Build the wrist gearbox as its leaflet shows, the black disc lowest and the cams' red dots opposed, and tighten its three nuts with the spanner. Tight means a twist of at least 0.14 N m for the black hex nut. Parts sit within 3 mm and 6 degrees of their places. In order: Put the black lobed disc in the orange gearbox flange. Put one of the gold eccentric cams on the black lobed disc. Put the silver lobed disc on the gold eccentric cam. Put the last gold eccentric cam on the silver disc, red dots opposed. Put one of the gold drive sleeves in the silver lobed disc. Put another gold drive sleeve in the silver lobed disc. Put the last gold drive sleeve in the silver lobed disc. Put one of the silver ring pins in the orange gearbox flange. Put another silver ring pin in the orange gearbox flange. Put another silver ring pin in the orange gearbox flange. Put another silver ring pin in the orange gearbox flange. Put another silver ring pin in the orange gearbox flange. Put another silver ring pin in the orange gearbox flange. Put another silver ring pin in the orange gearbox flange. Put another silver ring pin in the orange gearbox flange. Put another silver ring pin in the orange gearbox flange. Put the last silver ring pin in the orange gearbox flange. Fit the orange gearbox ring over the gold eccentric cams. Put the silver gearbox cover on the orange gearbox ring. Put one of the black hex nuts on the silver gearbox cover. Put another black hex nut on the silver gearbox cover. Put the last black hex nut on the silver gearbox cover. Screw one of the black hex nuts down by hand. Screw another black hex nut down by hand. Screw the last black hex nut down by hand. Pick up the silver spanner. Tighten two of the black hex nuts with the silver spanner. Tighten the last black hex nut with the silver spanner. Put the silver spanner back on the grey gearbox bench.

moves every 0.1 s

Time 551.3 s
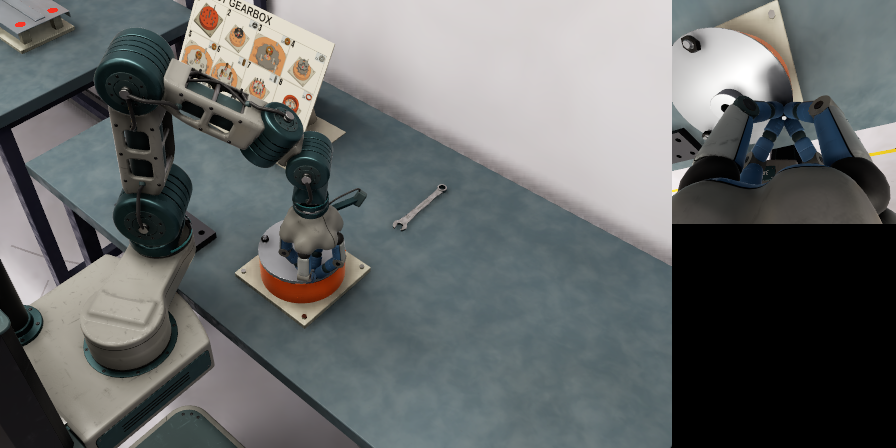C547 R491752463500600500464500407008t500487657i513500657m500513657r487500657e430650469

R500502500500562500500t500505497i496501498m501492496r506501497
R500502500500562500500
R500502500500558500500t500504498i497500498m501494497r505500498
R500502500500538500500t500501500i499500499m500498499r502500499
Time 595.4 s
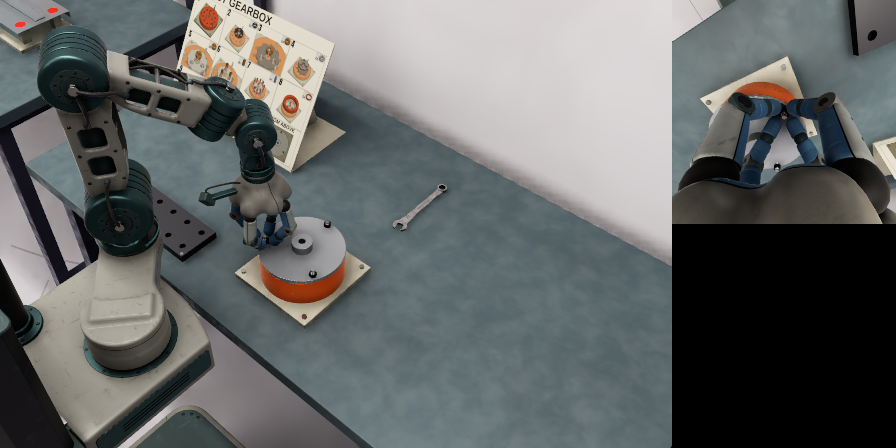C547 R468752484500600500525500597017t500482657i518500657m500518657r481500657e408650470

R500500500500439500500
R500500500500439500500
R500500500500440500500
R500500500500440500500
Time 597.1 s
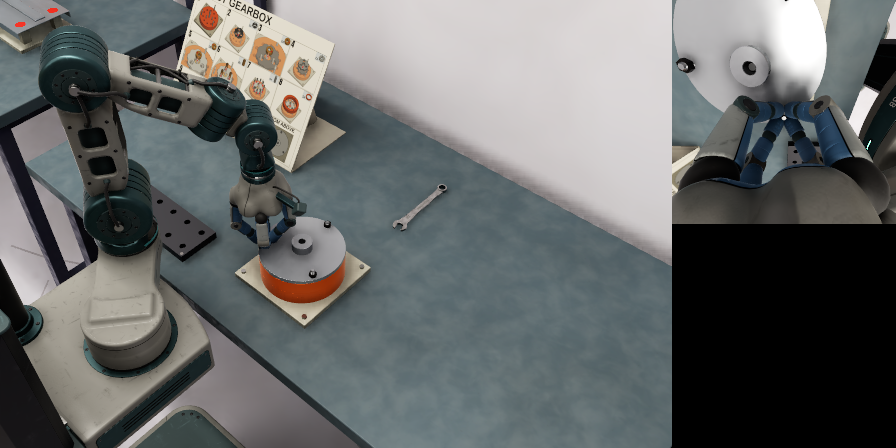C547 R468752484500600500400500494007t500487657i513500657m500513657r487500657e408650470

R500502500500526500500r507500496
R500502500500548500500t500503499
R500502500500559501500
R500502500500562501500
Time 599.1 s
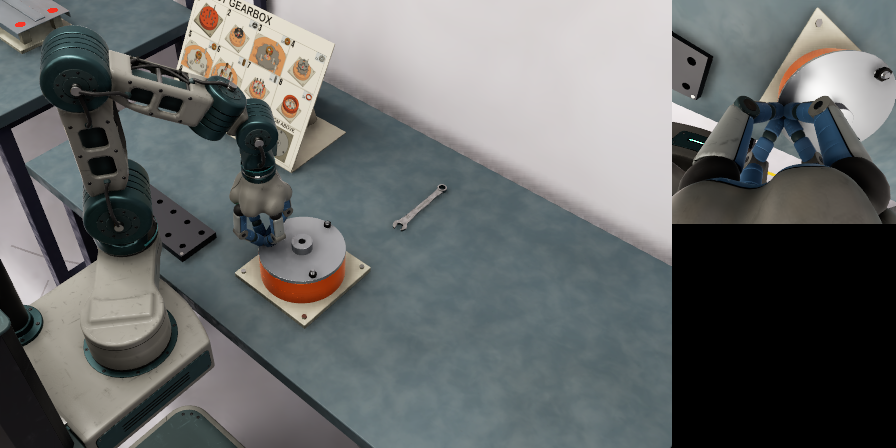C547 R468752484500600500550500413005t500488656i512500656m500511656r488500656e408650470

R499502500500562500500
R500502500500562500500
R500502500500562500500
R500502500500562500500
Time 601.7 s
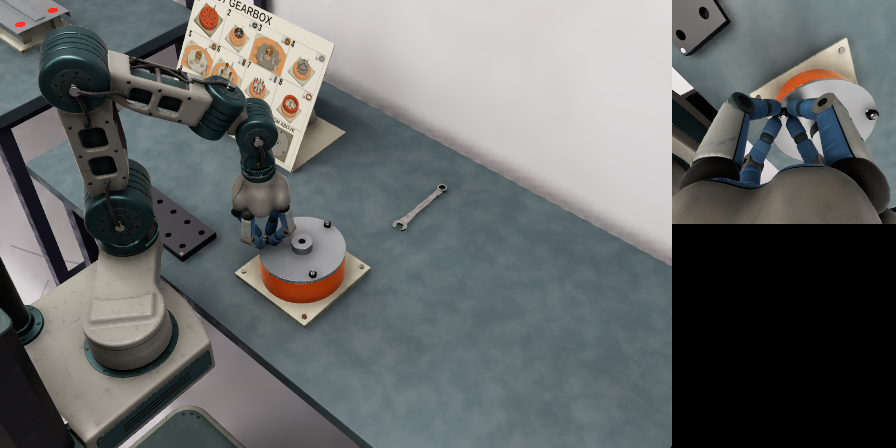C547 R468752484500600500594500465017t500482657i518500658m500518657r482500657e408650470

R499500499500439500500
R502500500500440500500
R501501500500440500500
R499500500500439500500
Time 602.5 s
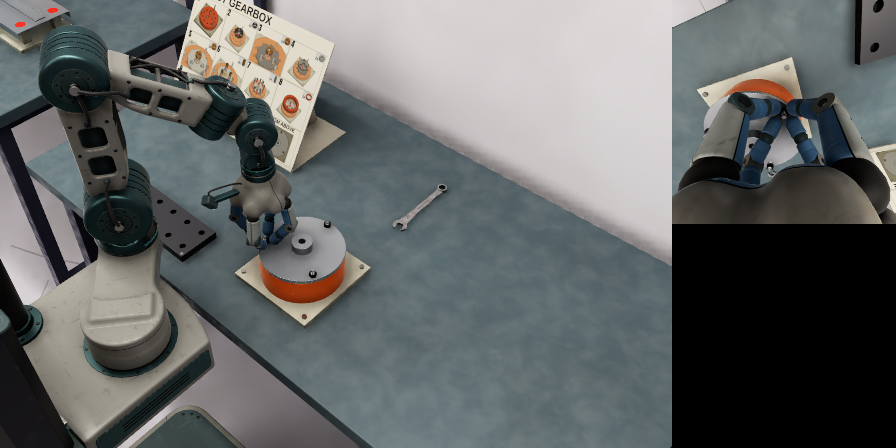C547 R468752484500600500514500599017t500482657i518500658m500518657r482500657e408650470

R500500500500439500500
R501500500500439500500
R500500500500439500500
R500500500500440500500
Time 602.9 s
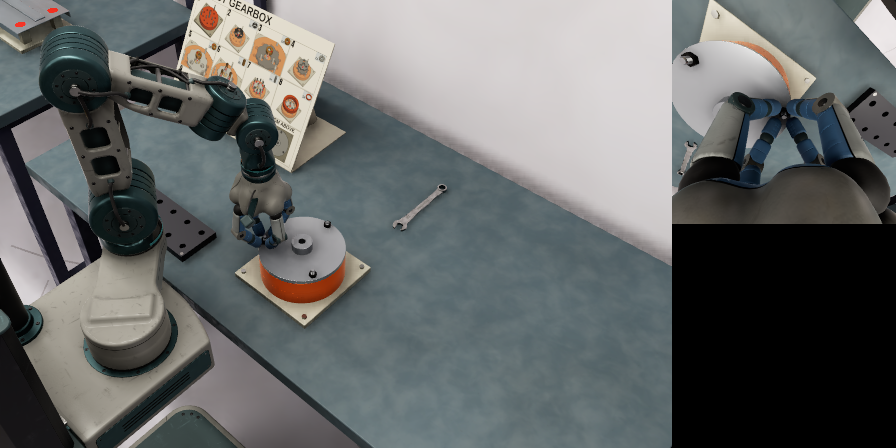C547 R468752484500600500432500573017t500482657i518500658m500518657r482500657e408650469

R500500500500440500500
R500500500500439500500
R500500500500443499500
R500502500500464499500e499500503
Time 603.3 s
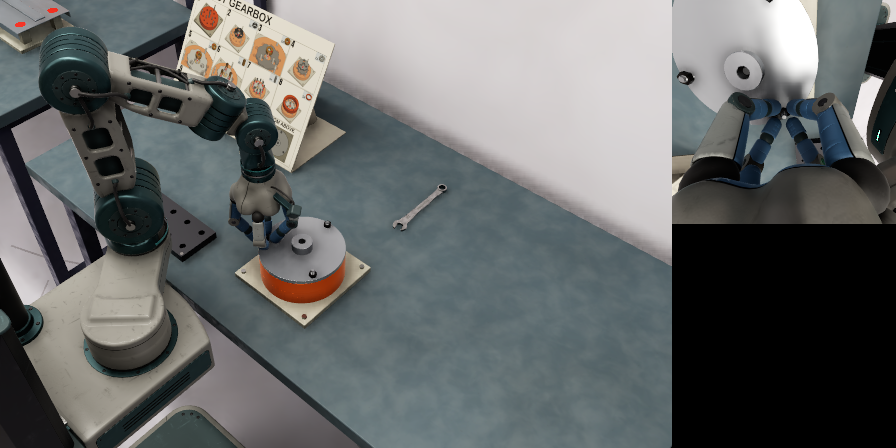C547 R468752484500600500400500499017t500482657i518500658m500518657r482500657e408650469

R500503499500486500500t500504500i495500500m500496500r504500500
R499502499
R501502500t500504500i496500500m500496500r504500500
Rt500504500i495500500m500496500r504500500
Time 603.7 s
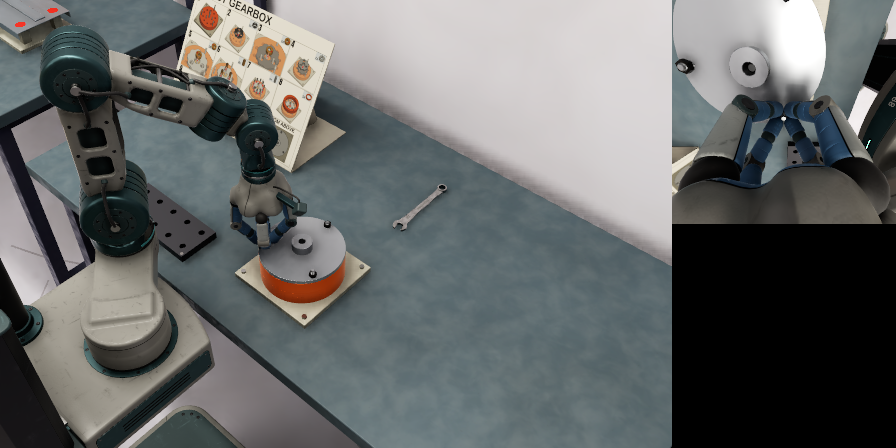C547 R468752484500600500400500494010t500486657i514500657m500514657r485500657e408650470

Rt500504500i501500500m500496500r499500500
Rt500504500i501500500m500501500
Rt500502499i496500498m500496498r504500498
Rt500503497i491500495m500491495r509500496
R499502500500505500500i491500496
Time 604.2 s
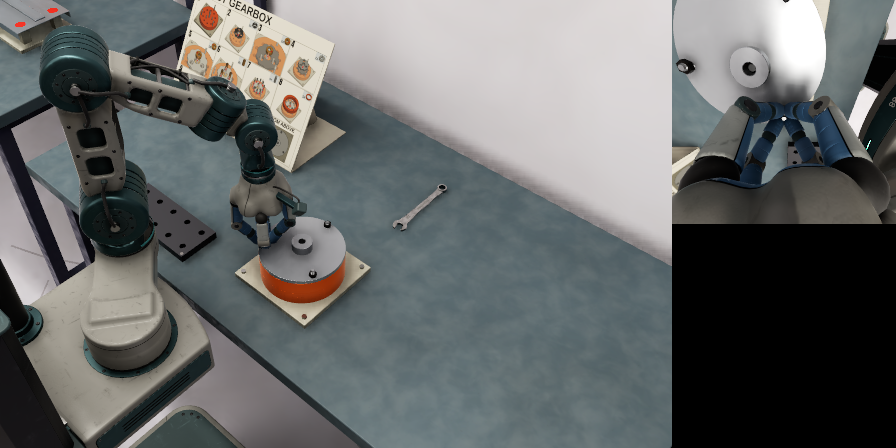C547 R468752484500600500400500494006t500488657i512500657m500513657r487500656e408650470

R499502500500525500500r506500498
R500502500500548500500i494500498r505500498
R500502501500560501500t500503499i495500498m500494497
R500502501500562500500
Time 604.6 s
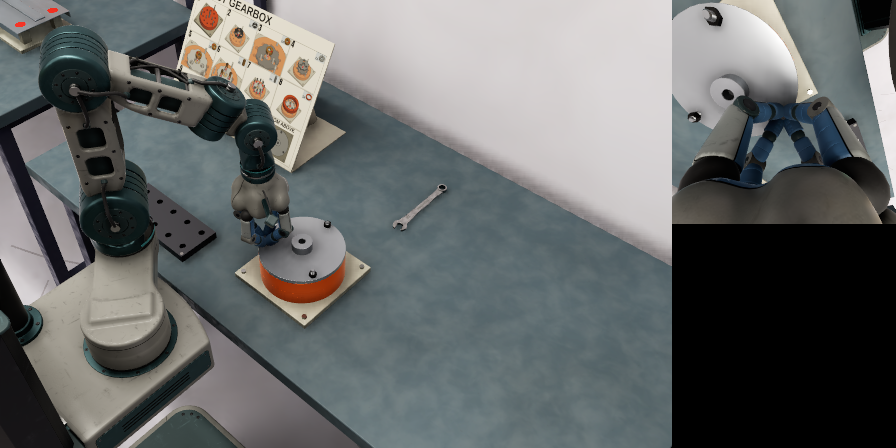C547 R468752484500600500418500558004t500488656i511500656m500511656r488500656e408650470

R500502500500562500500
R500502500500562500500
R501503500500563500500
R501502500500563500500
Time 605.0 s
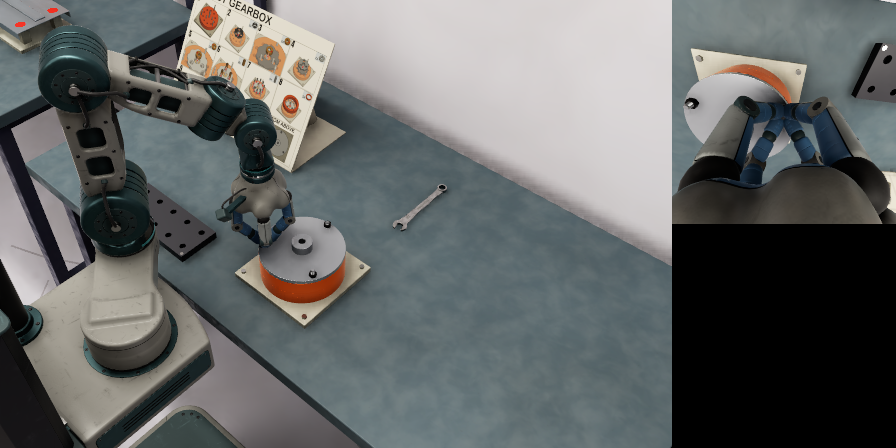C547 R468752484500600500494500600004t500488656i510500656m500511656r488500656e408650470

R501502500500562500500
R501503500501562500500
R501502499501562500500
R500502499500558501500t500502499i497500498m500497498r504500498
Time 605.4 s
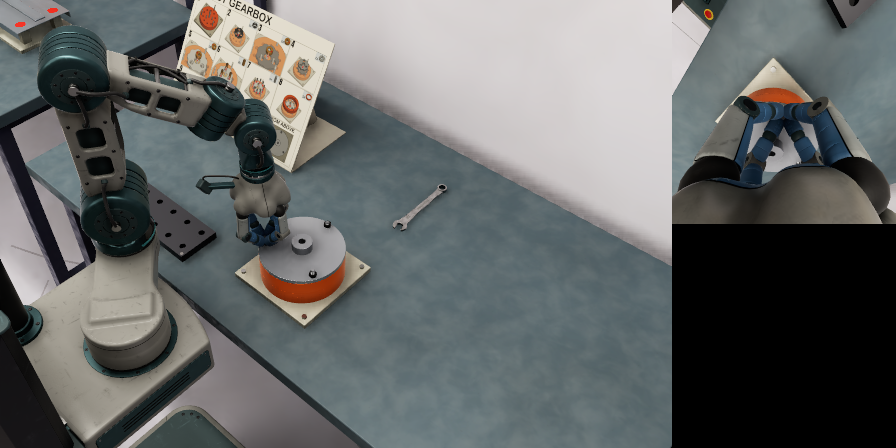C547 R468752484501600500573499568004t500488656i511500656m500511656r488500656e408650470

R500503499500538501500t500501500i499500500m500499500r501500500
R500503499500516500500t500499500i501500500m500501500r499500500
R500502499t500496500i503500500m500503500r496500500
Rt500496500i503500500m500503500r496500500
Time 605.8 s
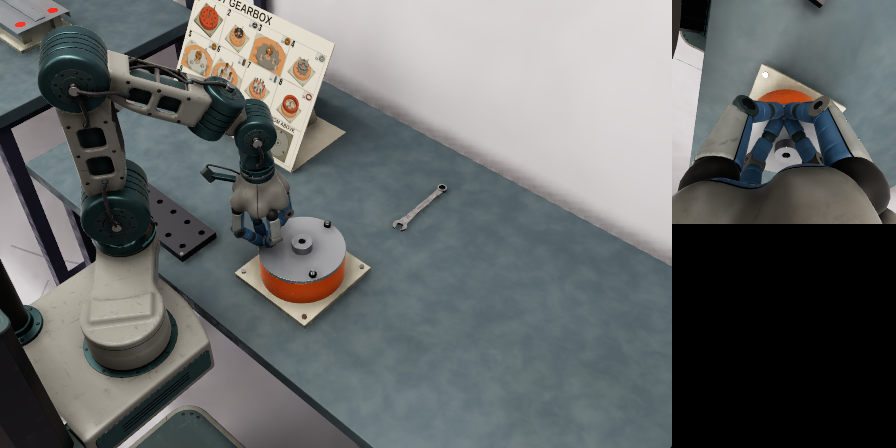C547 R468752484500600500587500550008t500486656i512500656m500513656r486500656e408650470

Ri503500500
Rm500502500r499500500
R500501500i502500500
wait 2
R500491500
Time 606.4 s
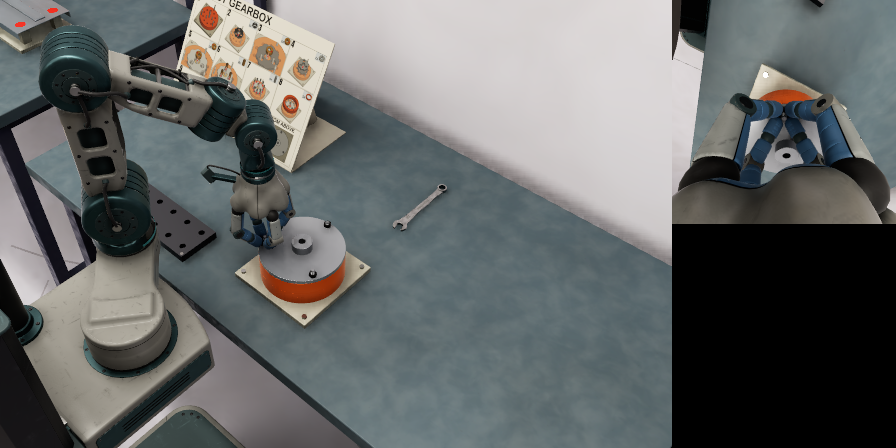C547 R468753484500600500587500550012t500484656i515500656m500516656r484500656e408650470

R501480500500499500500t500498500i501500500m500501500r498500500
R503474501500494500500i502500500m500502500
R507476502500486500500t500498501i503500501m500503501r498500501
R513486505500474500500t500498501i503500501r498500501
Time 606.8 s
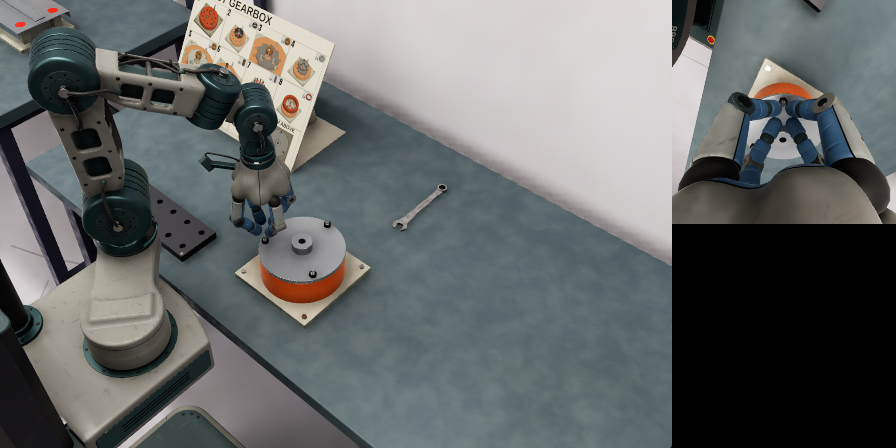C547 R470743484501600500582499558016t500483656i517500656m500517656r483500656e405650469

R517496506500463501500m500502501
R520501507500457501500
R521502508500453500500
R521502508500452499500
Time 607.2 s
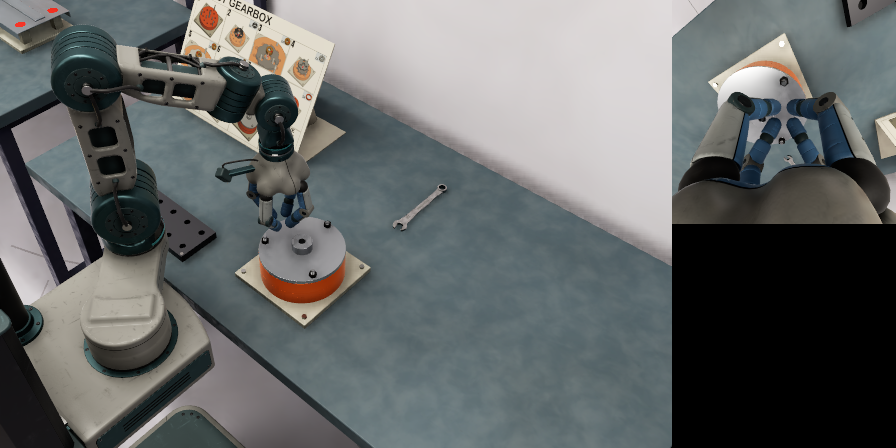C547 R477743487500600500534500594019t500481657i519500657m500519657r481500657e413650470

R521502508500452499500
R522503508500452500500e521502507
R522502508500451500500e521503508
R521503508500451500500
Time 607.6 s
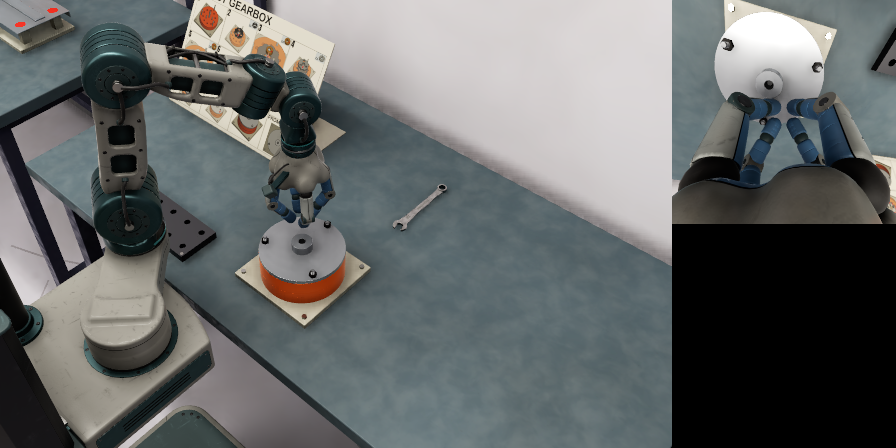C547 R487743490500600500464500593019t500481657i519500657m500519657r481500657e423650473

R521503508501452499500
R520504507501456500500
R517503507500461499500
R513503505500470499500
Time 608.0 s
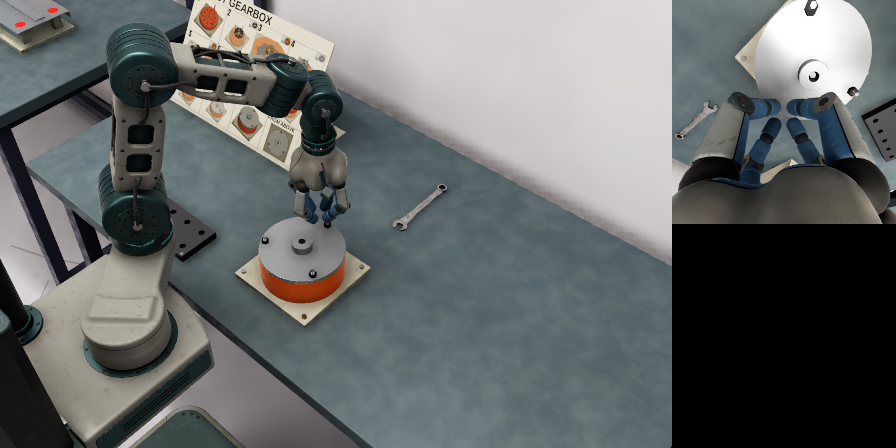C547 R495745494500600500415500553019t500481657i519500657m500519657r481500657e431652475

R509502503500480500500
R505501501500490500500
R502500500
hold
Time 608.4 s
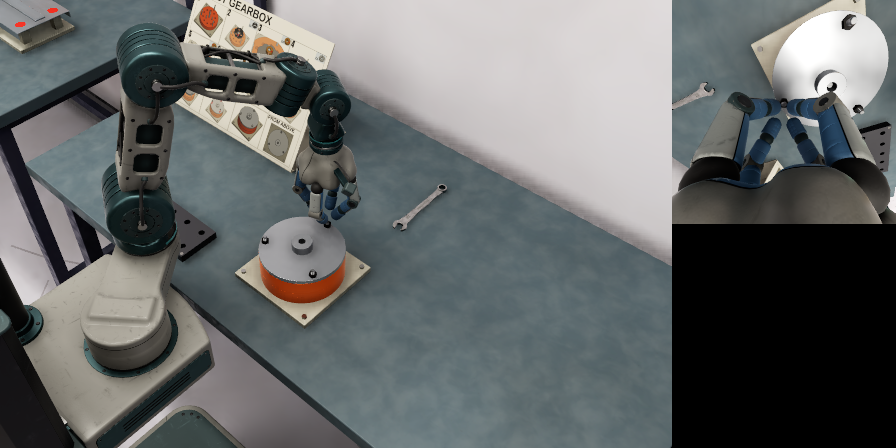C547 R498745494500600500407500536019t500481657i519500657m500519657r481500657e434652475

hold
hold
R500502500500493500500t500502499i497500499m500497499r503500499
R500505499501485500500t500505498i493500497m500492497r508500497
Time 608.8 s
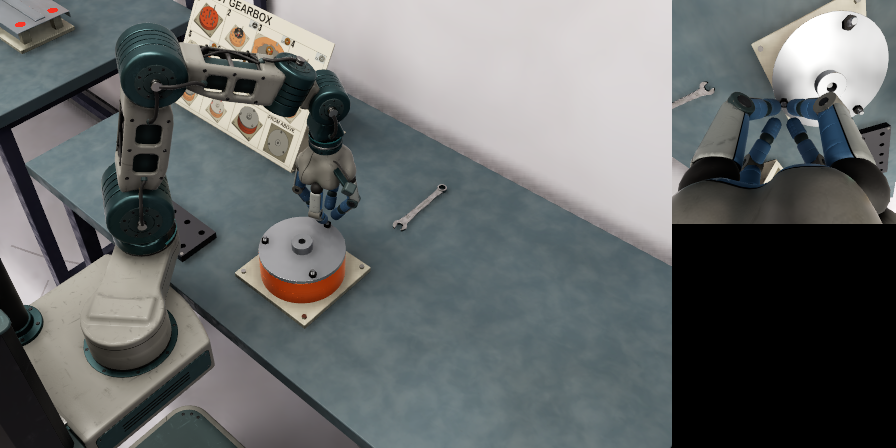C547 R497746494500600500405500532018t500481657i518500657m500518657r482500657e434652475

R501507498500480500500t500501499i498500499m500498499r502500499
R501507497500478500500t500499501i502500501m500502501r498500501
R501507498500479500500
R501508498500482500500
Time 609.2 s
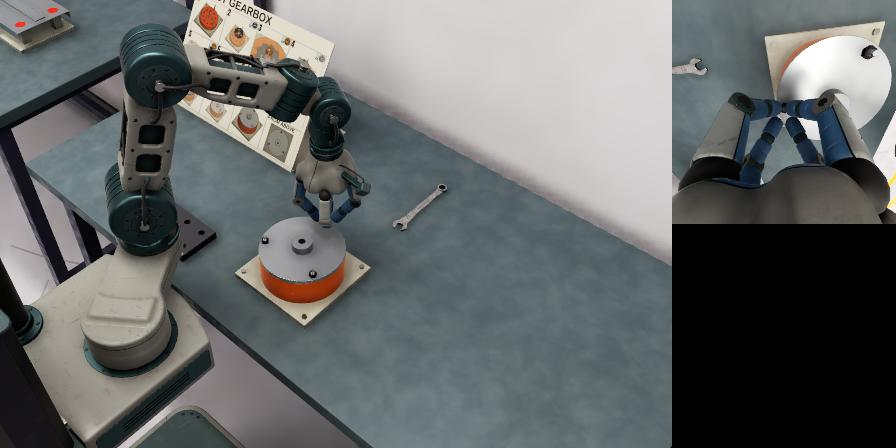C547 R498749494500600500400500502016t500482657i517500657m500517657r483500657e436652475

R501511498500488500500
R500512499t500505500i496500500m500496500r504500500
hold
R500502500t500505500i496500500m500495500
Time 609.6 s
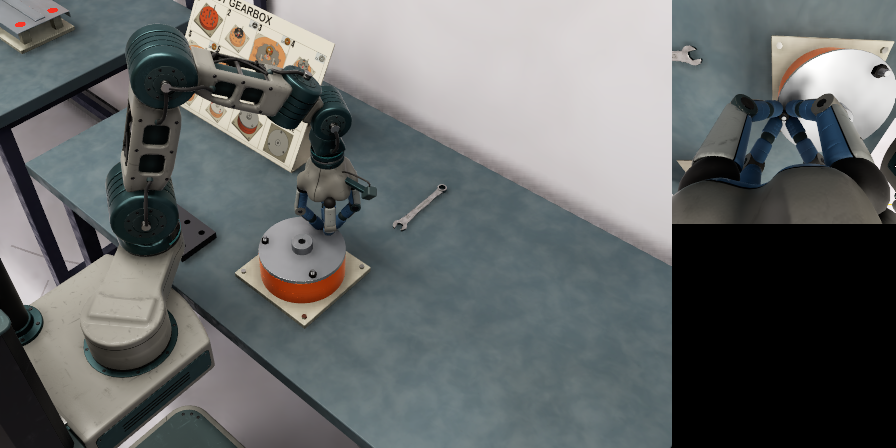C547 R498752493500600500400500492012t500485657i516500657m500516657r484500657e437652475

R499502500500500500500t500499500i496500500m500501500r499500500
Rt500502498i497500498m500496498r504500498
Rt500506497i493500496m500492496r509500496
Rt500509496i489500494m500487494r513500494
hold
R500502500500504500500m500489494
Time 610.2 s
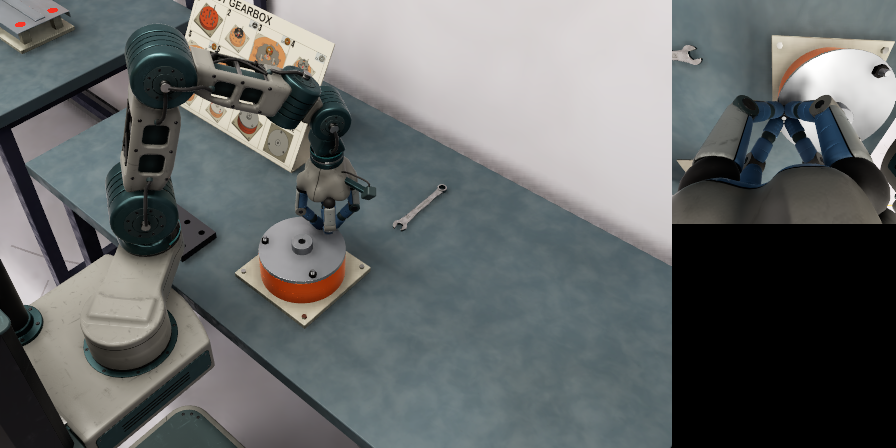C547 R498752493500600500400500491009t500486657i514500657m500514657r486500657e437652475

R500502500500525500500
R500501500500548500500
R500501500500559501500
R500501500500562501500
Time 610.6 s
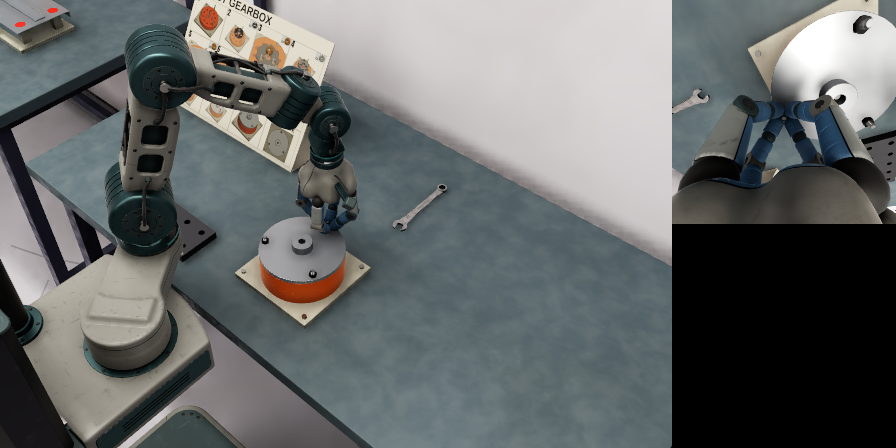C547 R498752493500600500411500546009t500487657i514500657m500514657r485500657e437653475

R500501500500562500500e498504503
R499501500500562500500
R499501500500562500500
R500501500500562501500
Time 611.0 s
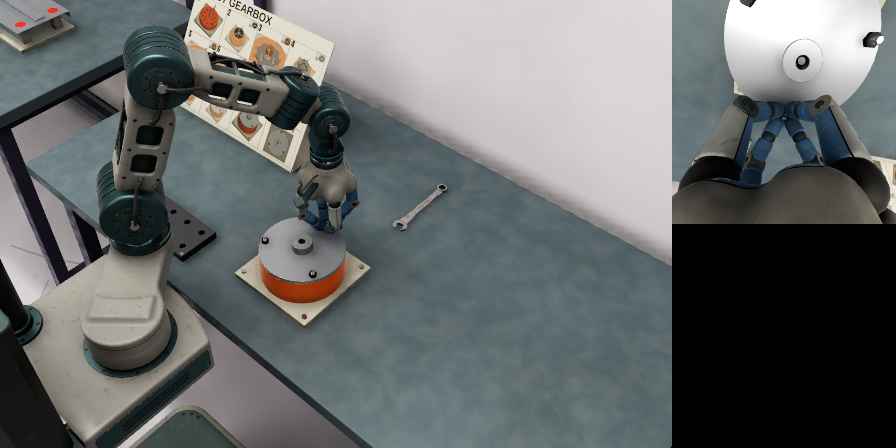C547 R498752493500600500480500598009t500487657i514500657m500514657r486500657e436653476

R500502500500562501500
R500502500500561500500
R500501500500561500500
R500501500500562500500
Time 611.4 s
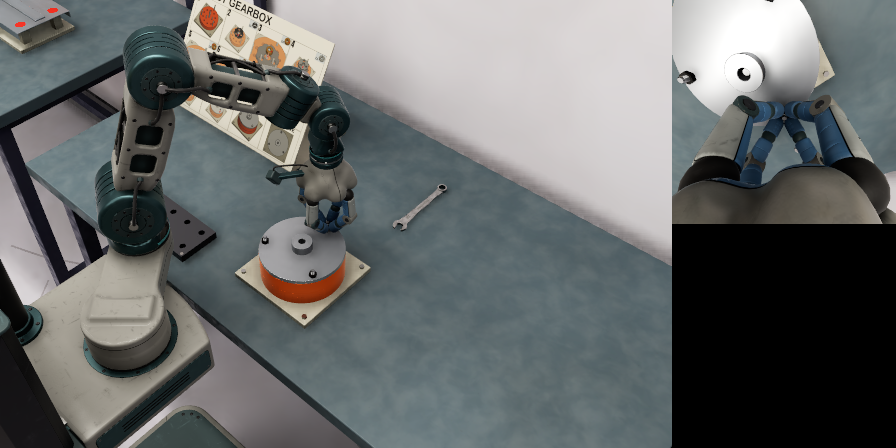C547 R498752493501600500564500577009t500487657i514500657m500515657r486500657e436654476

R500501500500562501500
R500501500501561500500
R501501500501561500500
R500501500500562500500
